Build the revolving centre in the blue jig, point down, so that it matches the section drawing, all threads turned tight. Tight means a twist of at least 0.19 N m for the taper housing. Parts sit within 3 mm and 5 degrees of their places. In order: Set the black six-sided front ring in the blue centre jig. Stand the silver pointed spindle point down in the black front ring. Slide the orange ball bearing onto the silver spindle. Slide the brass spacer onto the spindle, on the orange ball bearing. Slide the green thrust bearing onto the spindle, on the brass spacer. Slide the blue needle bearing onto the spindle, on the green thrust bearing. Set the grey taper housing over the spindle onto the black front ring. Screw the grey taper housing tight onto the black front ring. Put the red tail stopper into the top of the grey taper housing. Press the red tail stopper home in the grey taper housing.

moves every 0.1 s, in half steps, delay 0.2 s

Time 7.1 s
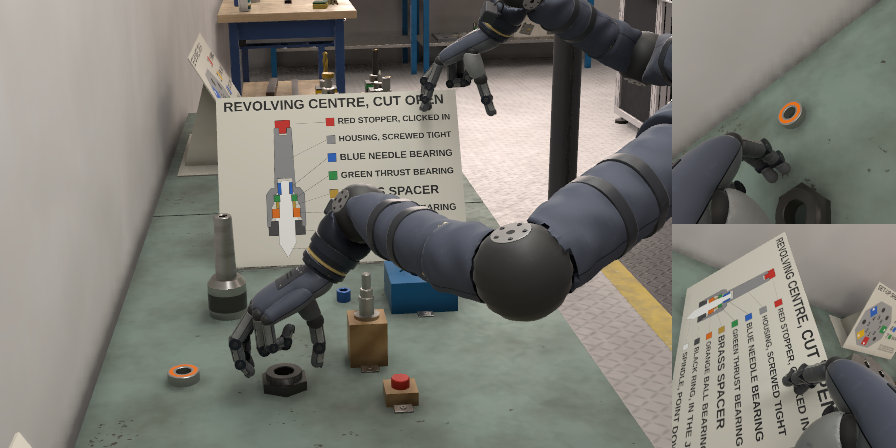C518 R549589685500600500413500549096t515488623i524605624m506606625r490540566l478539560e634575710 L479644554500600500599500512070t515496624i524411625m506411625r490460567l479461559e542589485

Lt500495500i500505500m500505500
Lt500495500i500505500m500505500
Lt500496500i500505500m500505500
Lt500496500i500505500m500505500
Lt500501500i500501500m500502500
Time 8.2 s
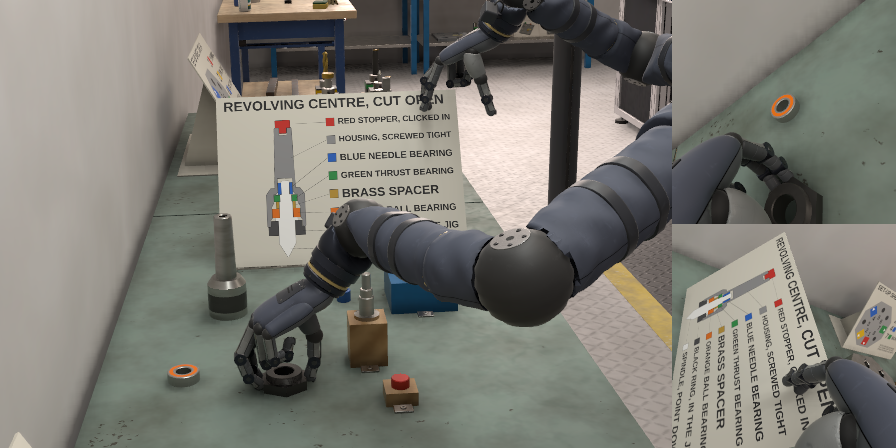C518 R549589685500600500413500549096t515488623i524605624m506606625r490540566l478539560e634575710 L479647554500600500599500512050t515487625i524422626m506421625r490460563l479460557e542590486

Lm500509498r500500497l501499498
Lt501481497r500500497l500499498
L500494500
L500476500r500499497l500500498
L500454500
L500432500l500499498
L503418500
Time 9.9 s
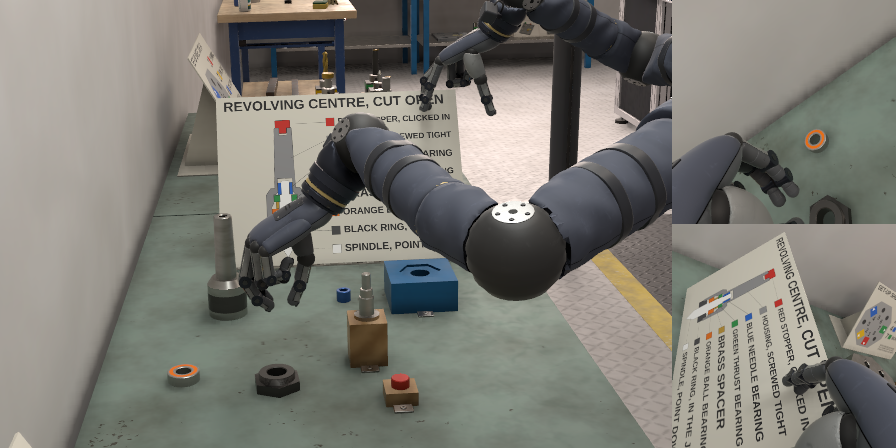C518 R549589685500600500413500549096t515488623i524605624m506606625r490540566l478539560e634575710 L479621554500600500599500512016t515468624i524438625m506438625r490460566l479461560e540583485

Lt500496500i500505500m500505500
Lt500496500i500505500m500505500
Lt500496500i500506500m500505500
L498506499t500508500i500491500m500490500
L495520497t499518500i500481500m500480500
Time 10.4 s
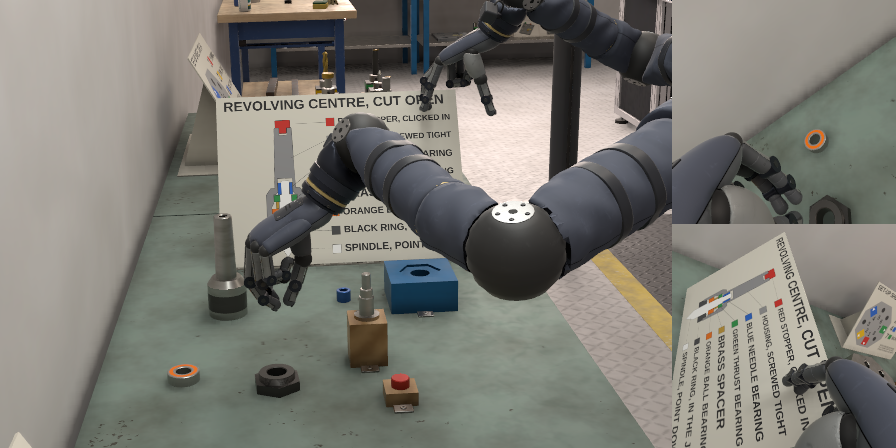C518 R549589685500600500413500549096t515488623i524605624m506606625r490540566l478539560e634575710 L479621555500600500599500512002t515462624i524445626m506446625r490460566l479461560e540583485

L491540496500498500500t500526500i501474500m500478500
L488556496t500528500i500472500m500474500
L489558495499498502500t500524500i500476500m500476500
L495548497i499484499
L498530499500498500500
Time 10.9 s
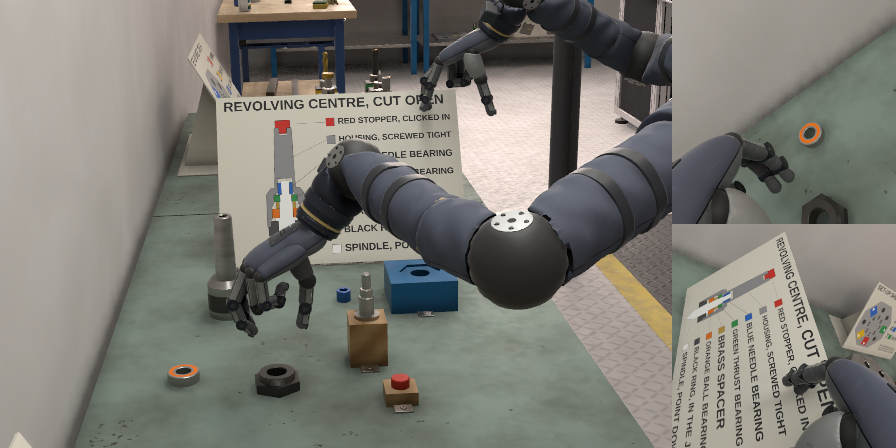C518 R549589685500600500413500549096t515488623i524605624m506606625r490540566l478539560e634575710 L477631554500600500599500513058t515490625i524416626m506418626r490460566l479461560e540586486

hold
Lt500501500
L500500500
L500500500
L502506501t500496500i500506500m500505500
L502516501
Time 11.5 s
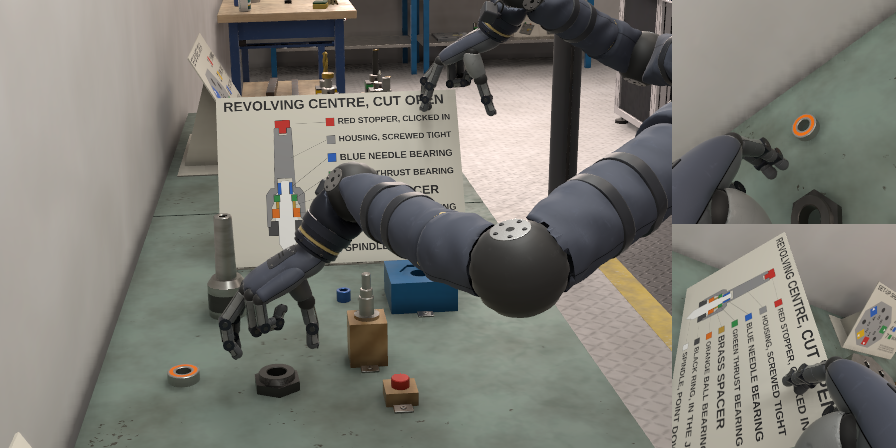C518 R549589685500600500413500549096t515488623i524605624m506606625r490540566l478539560e634575710 L476636553500600500599500514082t515502625i524405625m506405625r490460566l479461560e541588486

L500530500i500506500m500505500
L500542500t500497500i500506500m500505500
L500544500t500497500i500506500m500505500
L503536500t500497500i500506500m500505500
L502522501t500497500i500506500m500505500
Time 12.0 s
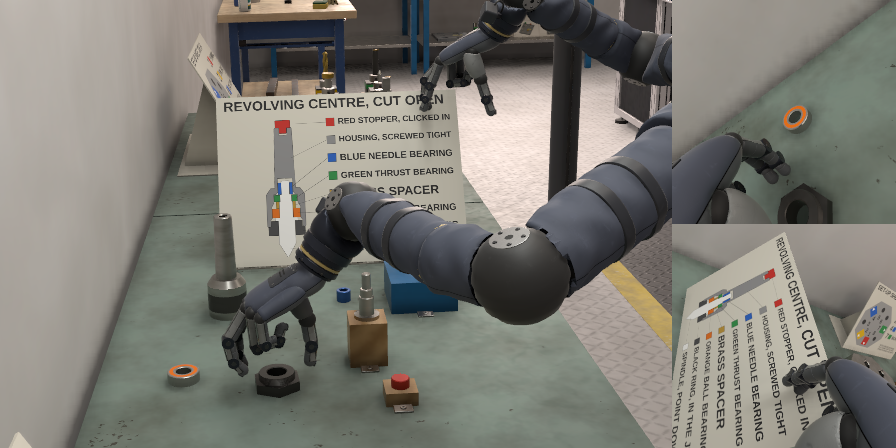C518 R549589685500600500413500549096t515488623i524605624m506606625r490540566l478539560e634575710 L476642554500600500599500515071t515497625i524412625m506411626r490460566l479461560e541590487

Lt500497500i500505500m500505500
L500502500t500496500i500505500m500505500
Li500500501m500505500
Lt500496500i500499500m500505500
Lt500496500i500499500m500501500
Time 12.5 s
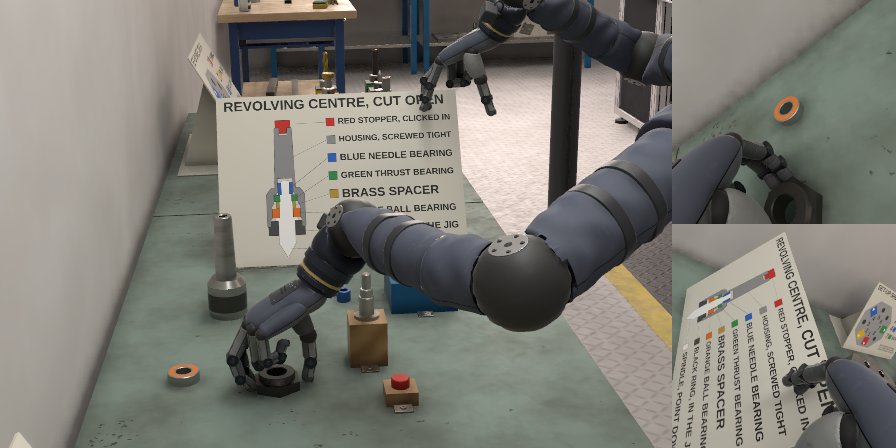C518 R549589685500600500413500549096t515488623i524605624m506606625r490540566l478539560e634575710 L476648554500600500599500514057t515492625i524420625m506420626r490460566l479461560e542592487

Lt500496500
Lt500496500
Lt500496500i500503500m500504499
Lt501490499i500506499m500508498r500500497l500500498
Lt501483498i499509499m500511497l501500497
Lr500500497
Lt501482497i499508499m500511497r500500497l501499497
Lm500511498r500500497
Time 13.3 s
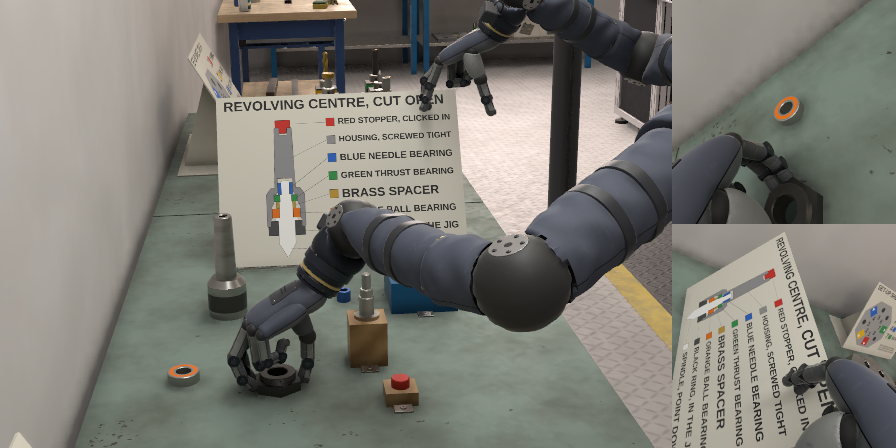C518 R549589685500600500413500549096t515488623i524605624m506606625r490540566l478539560e634575710 L476648554500600500599500514051t515487625i524422625m506422625r490460564l479461558e542592487

L500488500r500500497l500500498
L500466500r500500497l500500498
L500442500
L502424501r500499497l500499498e493470493
L502414501
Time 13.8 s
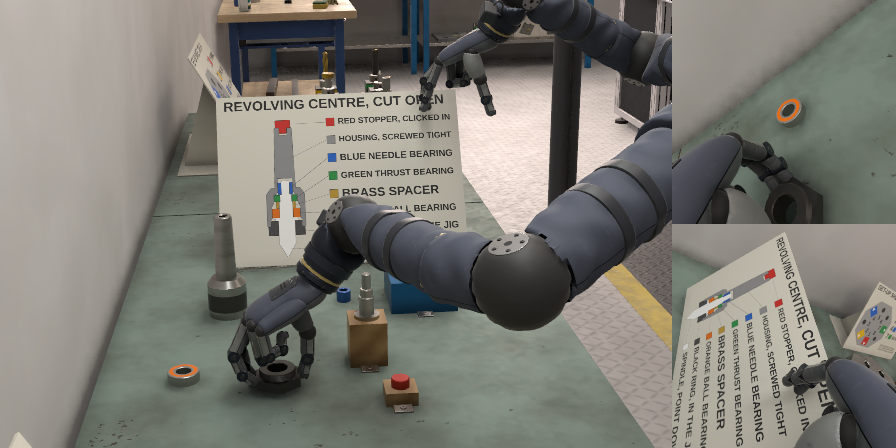C518 R549589685500600500413500549096t515488623i524605624m506606625r490540566l478539560e634575710 L476645554500600500599500514050t515487624i523422625m506422626r490460560l479461554e542591487

L501412498
L503414502r499499499l500499499
L504414508
L516420523500504500500
L531436543500510500500r500498499l500499499
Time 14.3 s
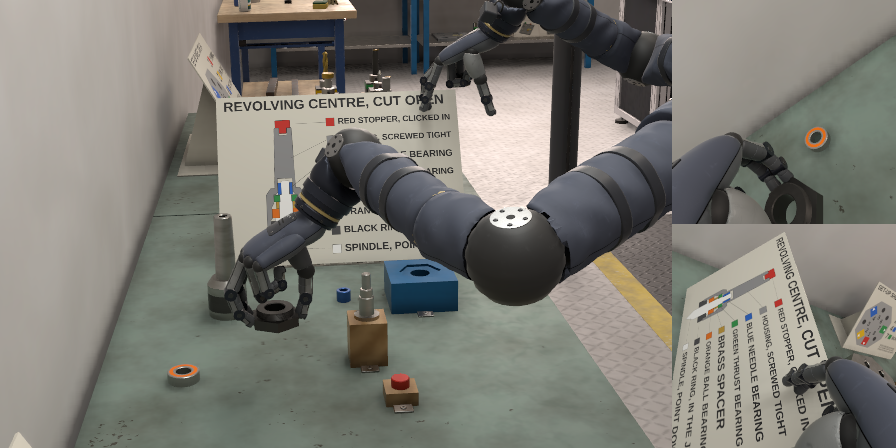C518 R549589685500600500413500549096t515488623i524605624m506606625r490540566l478539560e634575710 L477625553500600500599500515050t516487624i523422625m506422626r491459557l479460552e540584486

L545460561500516500500
L555488575500520500500
L559508580500522500500e482512536
L561518581500520500500
L561518584500520500500
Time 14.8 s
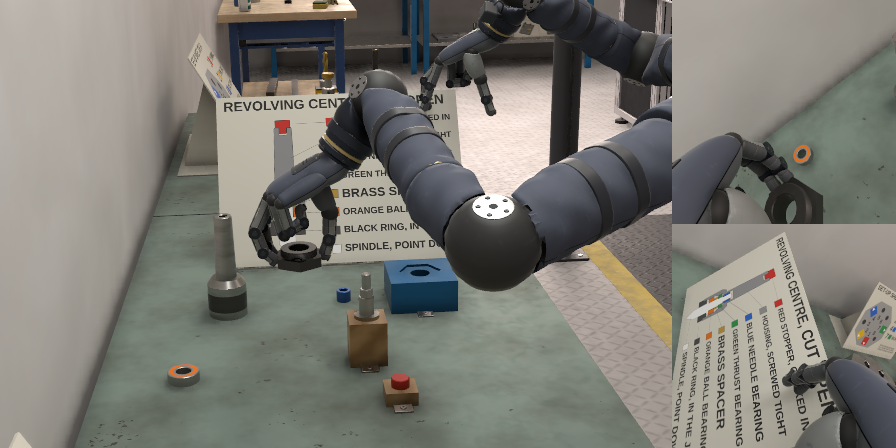C518 R549589685500600500413500549096t515488623i524605624m506606625r490540566l478539560e634575710 L486610566500600500600500504050t516487624i523422625m506422626r490457556l478458551e535584493

L561520584501520498500
L562522582501520498500
L561522581500520500500
L561520581500520500500e487520564
L562518582500520500500e489516568
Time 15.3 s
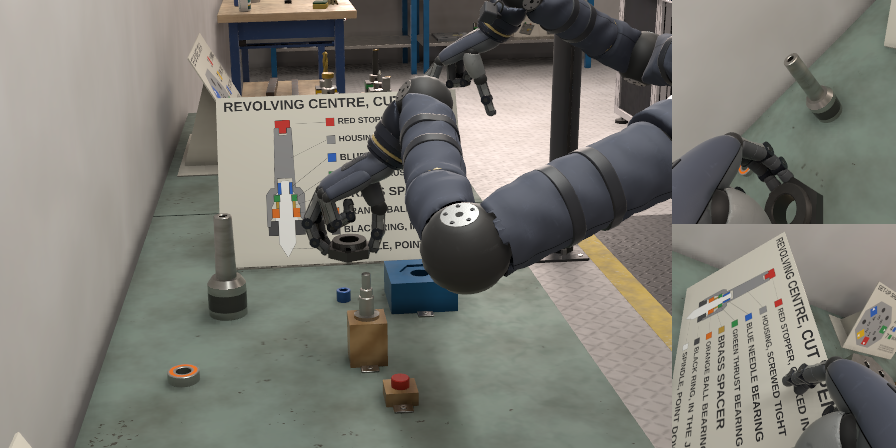C518 R549589685500600500413500549096t515488623i524605624m506606625r490540566l478539560e634575710 L502616589500600500599500485050t516487624i523422625m506422626r490457556l478458551e530590507

L561518584500520500500e493520573
L561520584501520498500t499482497i500508499e497520574
L558524577501520498500e501518569
L552528568500520500500e505518559
L540534555502516501500e509520543
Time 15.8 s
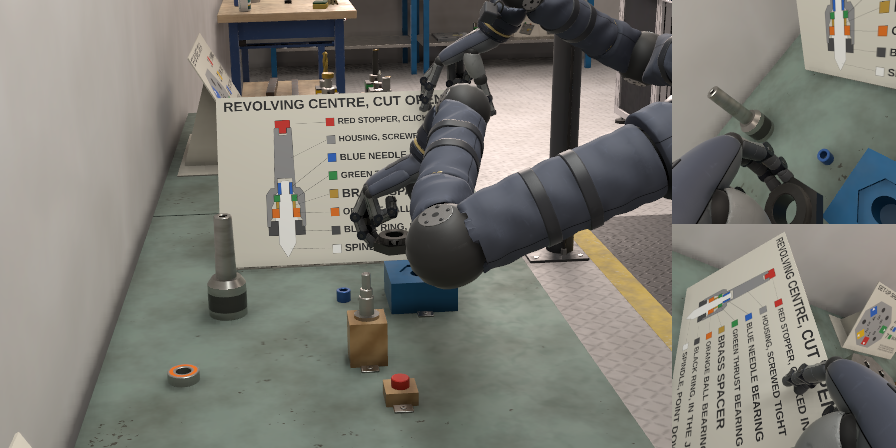C518 R549589685500600500413500549096t515488623i524605624m506606625r490540566l478539560e634575710 L519622612500600500594500466050t515487624i524422625m506422626r490457556l478458551e528596527

L524540532502510501500e509520518
L510534510t501482498
L502516501
hold
hold
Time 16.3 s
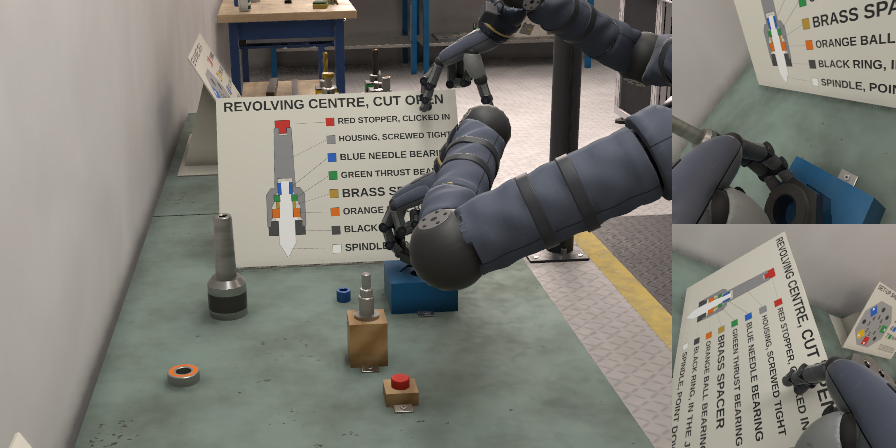C518 R549589685500600500413500549096t515488623i524605624m506606625r490540566l478539560e634575710 L528631624500600500589500455050t514487624i524422625m507422626r490457556l478458551e530601536

L500504500498498499500
L500510500497498500500
L500512500497498500500t502482498m499511497
L500510500
L502508501
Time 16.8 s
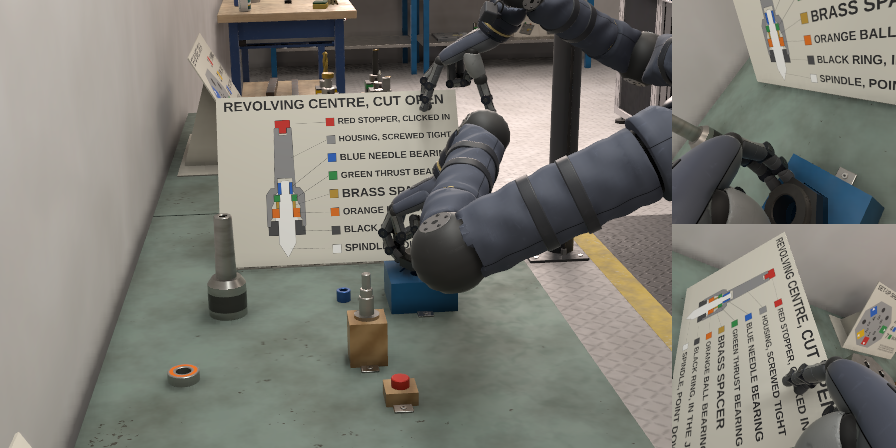C518 R549589685500600500413500549096t515488623i524605624m506606625r490540566l478539560e634575710 L528633624500600499590500456050t514487624i524422625m507422626r490457556l478458551e530601536

L502506501
hold
hold
L500500500t501486498i499506499m500508498
L500498500t500495500i500502500m500503500
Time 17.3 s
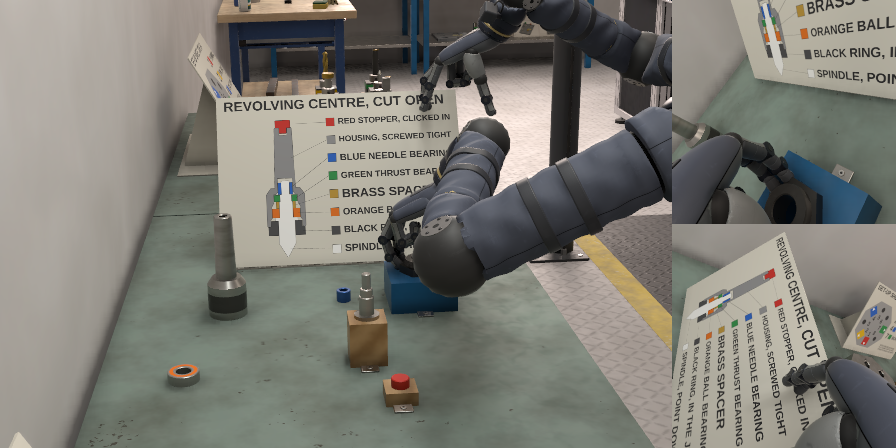C518 R549589685500600500413500549096t515488623i524605624m506606625r490540566l478539560e634575710 L528636624500600498590500456050t515487624i524422625m506423625r490457556l478458551e531603537

Lt500501500i500499500m500499500
L501492498t500502500i500498500m500498500
L501472498t500503500i500497500m500497500
L499448492t500504500i500496500m500496500
L489430473499502502500t500505500i500493500m500492500r500502504l500502504
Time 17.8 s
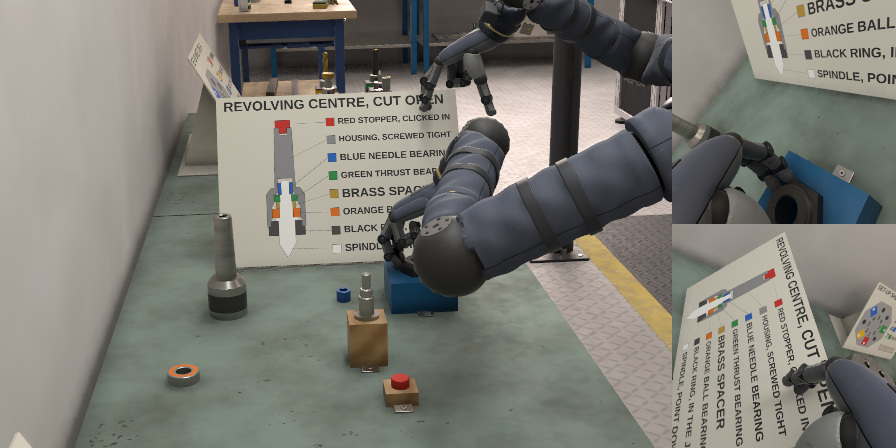C518 R549589685500600500413500549096t515488623i524605624m506606625r490540566l478539560e634575710 L528635624500600498590500456054t515489625i524421625m506421626r490457556l478458551e531602537

L479424449500504500500t500503500i500494500r500501504l500501503e482458456
L469438425501508498500r500502507l501502506
L462456408500512500500l500500503
L459468401500512500500r500500504l500500503
L458472403501510498500r500500502l500500502
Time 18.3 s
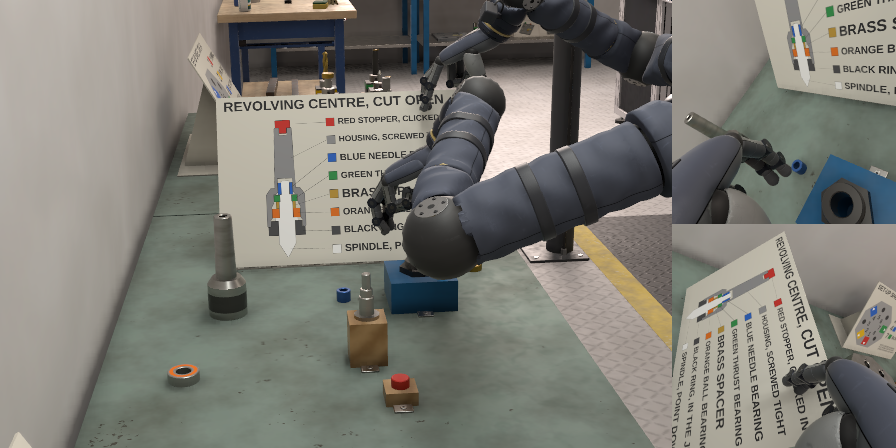C518 R549589685500600500413500549096t515488623i524605624m506606625r490540566l478539560e634575710 L524618614499600499589500453066t515494625i524413625m506413626r490459560l478460555e527594528

L458472403501510498500r500500502
L459472401500510500500e538452383
L459476401500512500500r500500501l501500501e548450385
L460482407501512498500
L472508435501508498500l500501501
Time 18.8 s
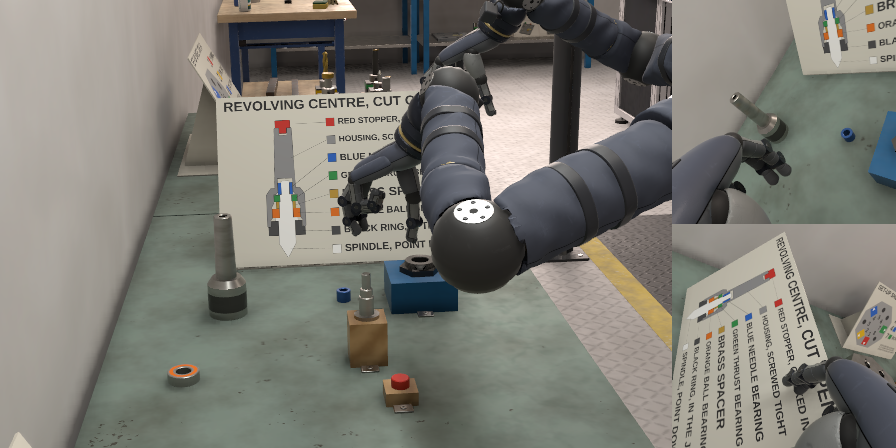C518 R549589685500600500413500549096t515488623i524605624m506606625r490540566l478539560e634575710 L512610587499600499583500444067t515494625i524413625m506413626r490459565l478460558e534585496

L486528468l500501501
L494524491
L498510499
hold
hold
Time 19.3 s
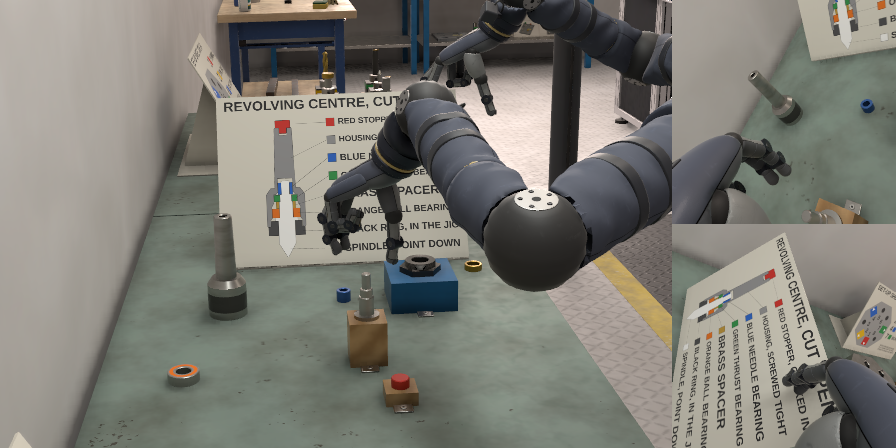C518 R549589685500600500413500549096t515488623i524605624m506606625r490540566l478539560e634575710 L506612572500600500579500439067t515494625i524413625m506413626r490459566l479461560e543579480

L501520498t500496500i500505500m500504500
L500542500t500495500i500506500m500505500
L500558500m500505500
L500562500t500496500i500505500m500505500
L500556500t500496500i500505500m500505500
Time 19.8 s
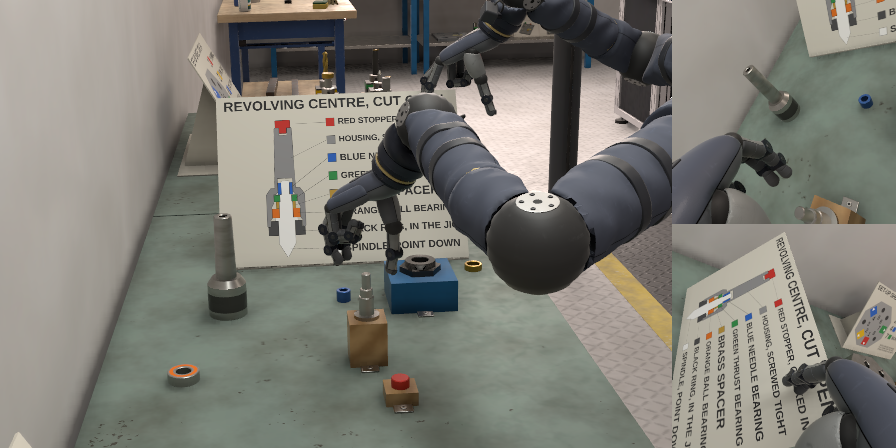C518 R549589685500600500413500549096t515488623i524605624m506606625r490540566l478539560e634575710 L506615572500600500580500439063t515492625i524415625m506414626r490459566l479461560e544580479

L500544500t500496500i500505500m500506500
L500524500t500496500i500505500m500506500
Lt500496500i500505500m500506500
Lt500496500i500505500m500506500
L502500501t500496500i500505500m500506500
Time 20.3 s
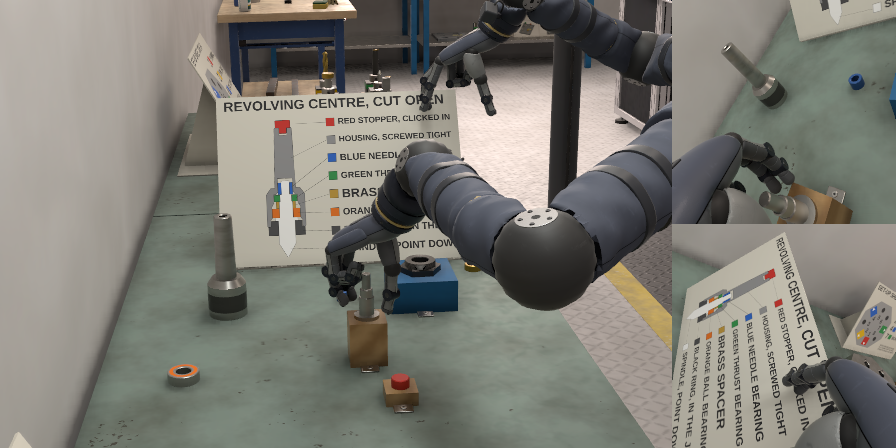C518 R549589685500600500413500549096t515488623i524605624m506606625r490540566l478539560e634575710 L506630572500600500580500439047t515486625i524424625m506424626r490459566l479461560e545583479

Lt500495500i500505500m500506500
Lt500495500i500505500m500506500
Lt500495500i500505500m500506500
Lt500495500i500505500m500506500
Lt500495500i500505500m500506500
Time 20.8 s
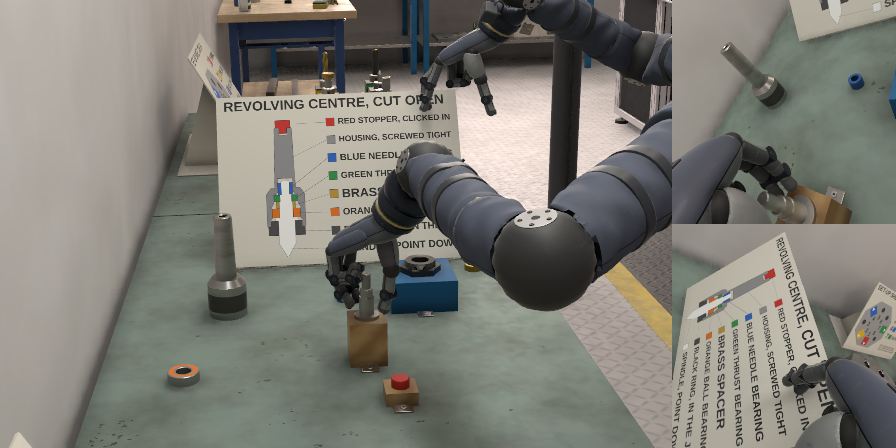C518 R549589685500600500413500549096t515488623i524605624m506606625r490540566l478539560e634575710 L506630572500600500580500439032t515479625i524432625m506433626r490459566l479461560e545583479

Lt500495500i500505500m500506500
Lt500494500i500505500m500506500
Lt500494500i500505500m500501499
L501500498t500494500i500505500
Lt500498500i500501500m500503499
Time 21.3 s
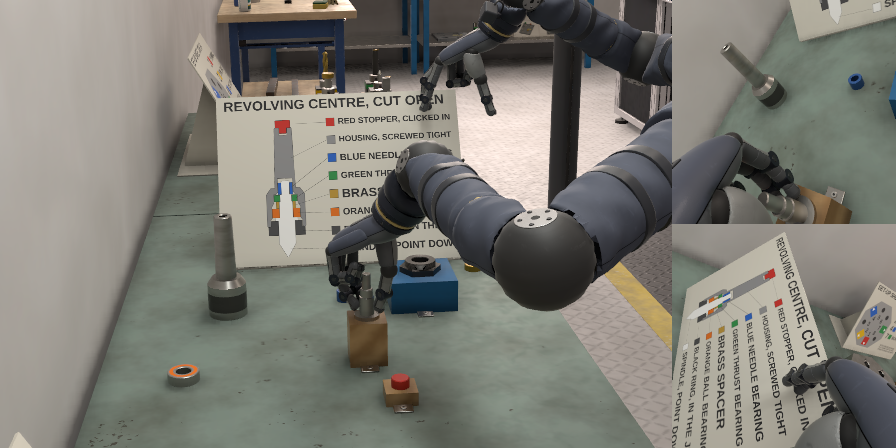C518 R549589685500600500413500549096t515488623i524605624m506606625r490540566l478539560e634575710 L506630572500600500580500439018t515473625i524439625m506440626r490459566l479461560e545583479

Lt500493498i499503499m500507498l500500499
Lt500489496i498505497m500509497r500500497l501500497
Li498506498
Lr500500497
Lr500500497l501500497
L500496500
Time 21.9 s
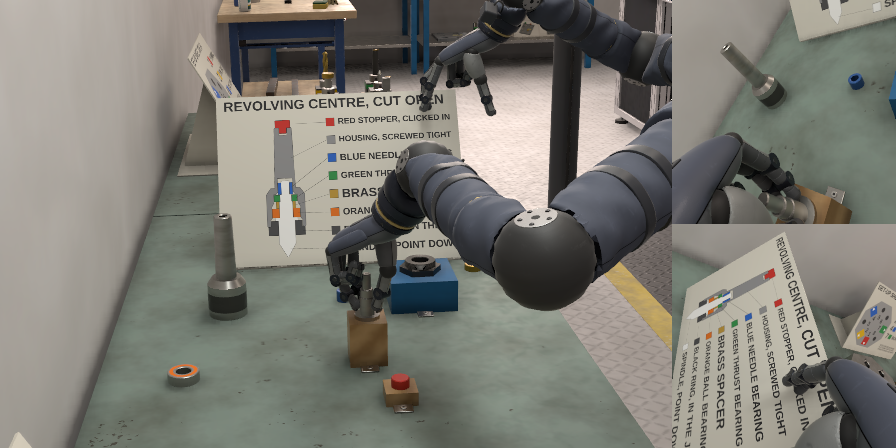C518 R549589685500600500413500549096t515488623i524605624m506606625r490540566l478539560e634575710 L506630572500600500580500439013t515469624i524441625m506442626r490459563l479461557e545583479

L500478500t501488497i499506498r500500497
L501458498t501487496i499507497m499508496r500500497l500500498
L501442498t501486496m499509496l500500498
L502430501r500499497l500499498
L502424501t501485496m500508497
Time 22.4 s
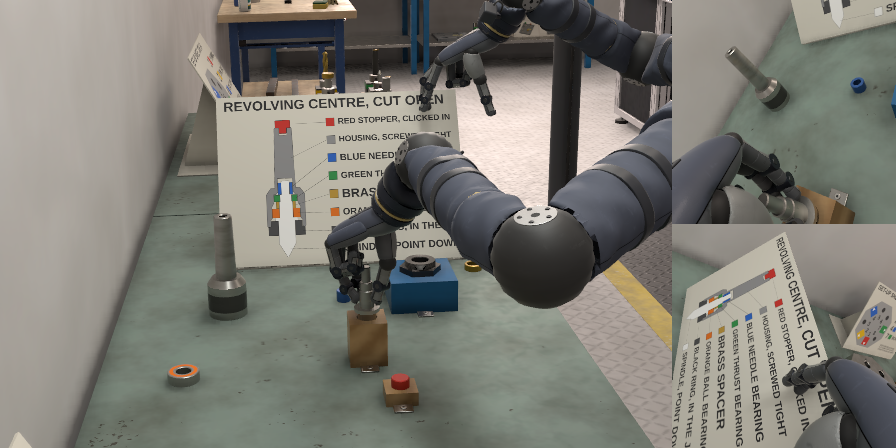C518 R549589685500600500413500549096t515488623i524605624m506606625r490540566l478539560e634575710 L506626572500600500580500440013t516469624i524442625m506442626r490460560l479461554e545582479

L501422506500502500500
L512432528500506500500r499499499l500499499
L524450556500510500500
L534476580500514500500e453516572
L538500592500518500500r500498499l500499499e455520578
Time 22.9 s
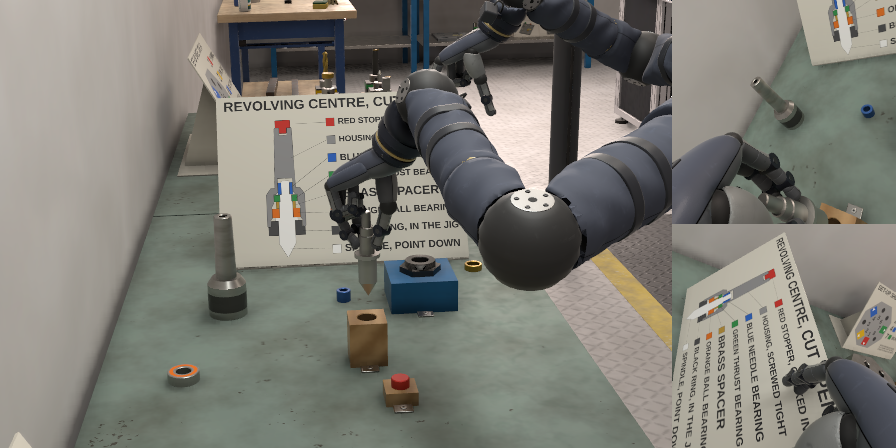C518 R549589685500600500413500549096t515488623i524605624m506606625r490540566l478539560e634575710 L507607575500600500578500438012t516469624i524442625m506442626r490459557l479460552e541579482

L540510596500518500500
L540510596500518500500
L543508596500518500500
L543508596500518500500
L541510595500518500500
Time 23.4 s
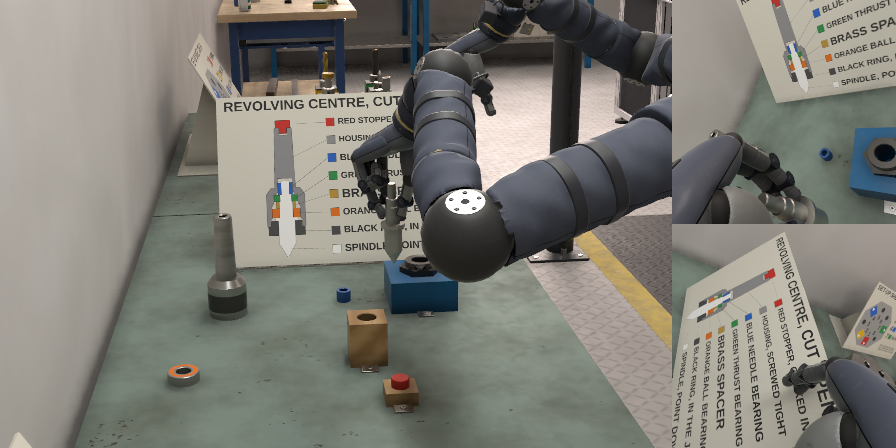C518 R549589685500600500413500549096t515488623i524605624m506606625r490540566l478539560e634575710 L516606596500600500569500428012t516469624i524442625m506442626r490457556l478458551e530585505

L539510588502518501500
L528516561502514501500
L516522533500508500500
L505516511
hold
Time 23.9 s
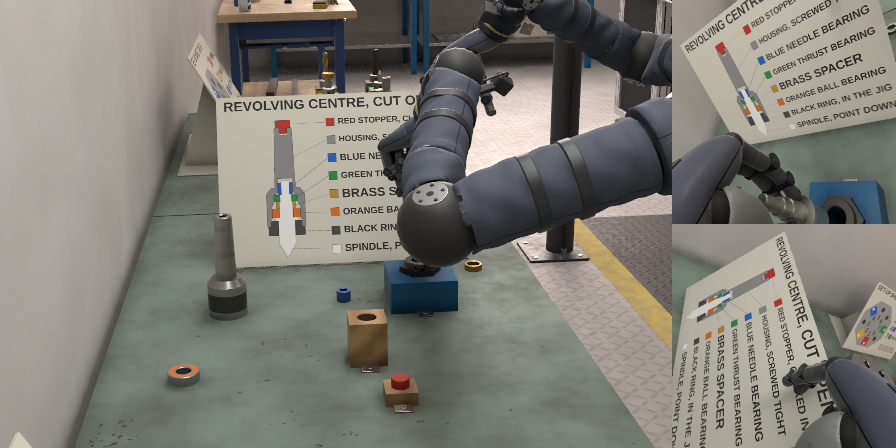C518 R549589685500600500413500549096t515488623i524605624m506606625r490540566l478539560e634575710 L527610622500600500555500417012t516469624i524442625m506442626r490457556l478458551e526590528

L501498498
hold
hold
hold
L501510498502500504500
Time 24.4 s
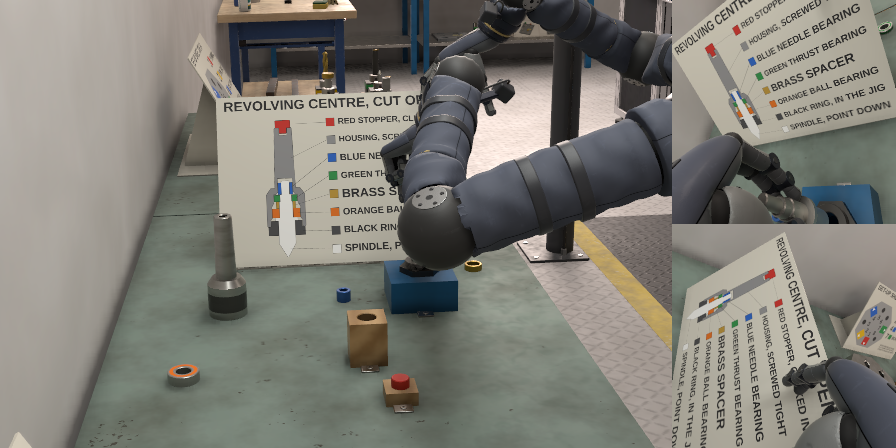C518 R549589685500600500413500549096t515488623i524605624m506606625r490540566l478539560e634575710 L528612624500600499554500416012t516469624i524442625m506442626r490457556l478458551e526591529

L503526500501500508500
L503536500
L502540501e506512492
L500540500t500486496i499506498
L501538498
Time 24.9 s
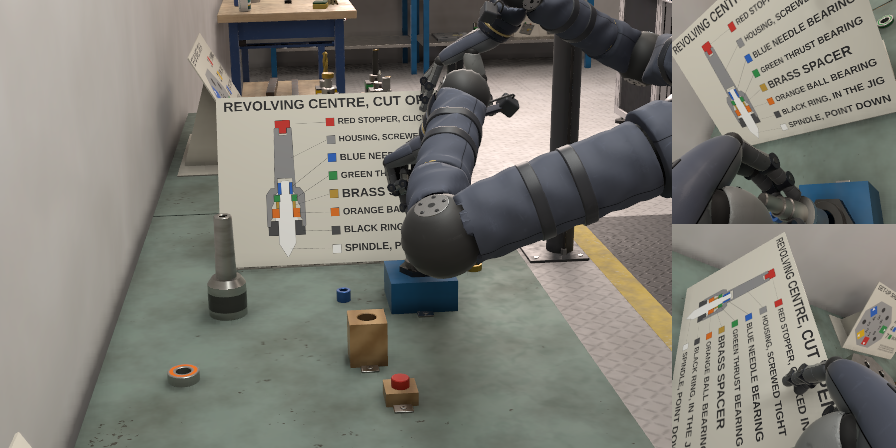C518 R549589685500600500413500549096t515488623i524605624m506606625r490540566l478539560e634575710 L528617624496600500554502416012t516469624i524442625m506442626r490457556l478458551e527594528

L501534498
L500530500
L500516500
hold
hold
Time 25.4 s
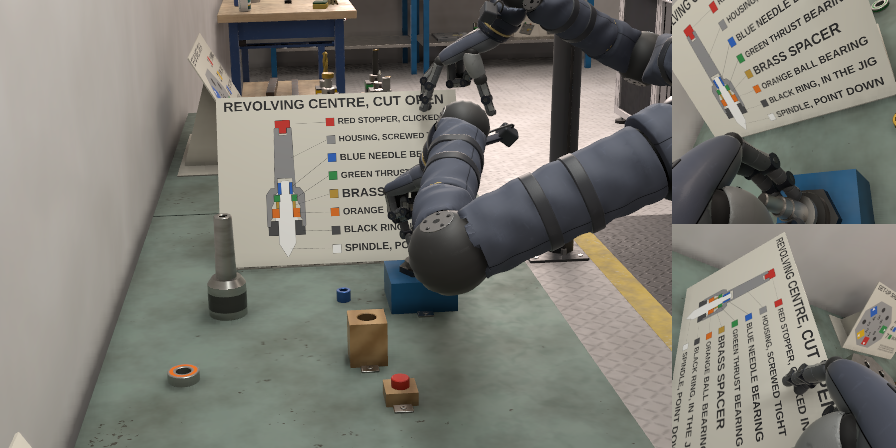C518 R549589685500600500413500549096t515488623i524605624m506606625r490540566l478539560e634575710 L528628624496600500554502416012t516469624i524442625m506442626r490457556l478458551e529598525

hold
hold
L500498500t500493498i499503499m500505498
Lt500501500i500501500m500501500
L500496500t500502500i500498500m500498500
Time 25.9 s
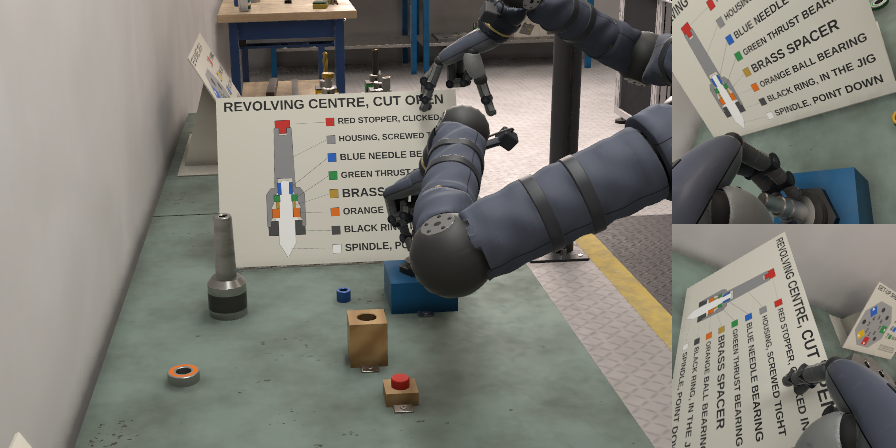C518 R549589685500600500413500549096t515488623i524605624m506606625r490540566l478539560e634575710 L528628624496600500554502416012t516469624i524442625m506442626r490457556l478458551e529598525

L501490498t500502500i500497500m500497500
L501472498t500503500i500496500m500496500
L500450497t500507500i500492500m500489499r500501502l500501501
L495424497t500514500i500485500m500483499r500504504l500502505
L486412488t500520500i500478500m500478499r500501505l500501504
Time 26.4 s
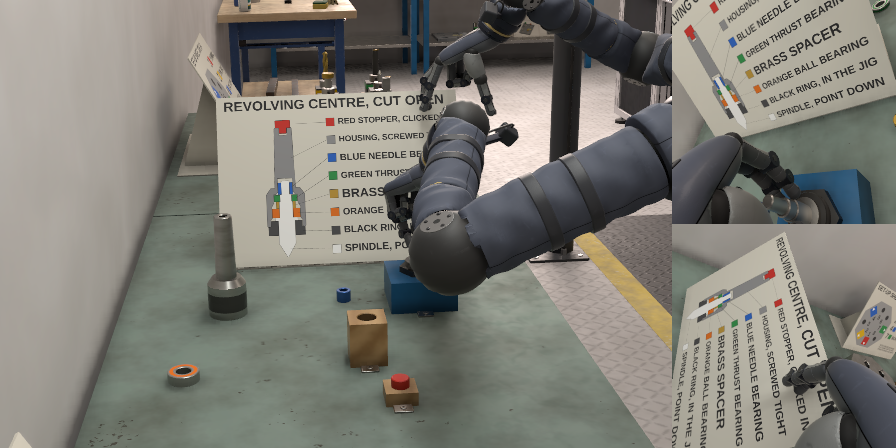C518 R549589685500600500413500549096t515488623i524605624m506606625r490540566l478539560e634575710 L528625624496600500554502416018t515472625i524439625m506439627r490457556l478458551e529597526

L463434469500492500500t500518500i500479500m500481500r500501503l501502504
L437470451500484500500t500511500r500499504l501501504
L420500440500480497500i499494500l501501504e505486440
L416520435500480497500r500499503
L416526435501480498500r500500502
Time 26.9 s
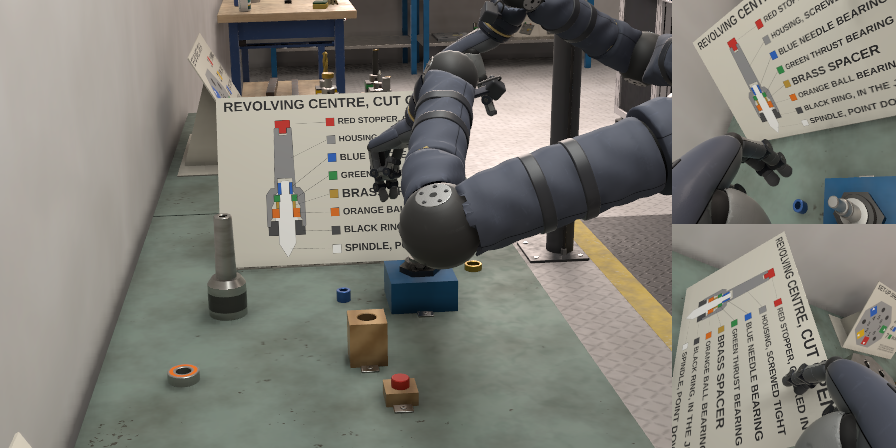C518 R549589685500600500413500549096t515488623i524605624m506606625r490540566l478539560e634575710 L520609618496600500559503419067t515494625i524413625m506413626r490459561l479461556e526589522

L416526435500480500500l500500501
L416526435500480500500r500501501
L417528437500480500500r500501501
L417528437500480500500
L416526435500480500500
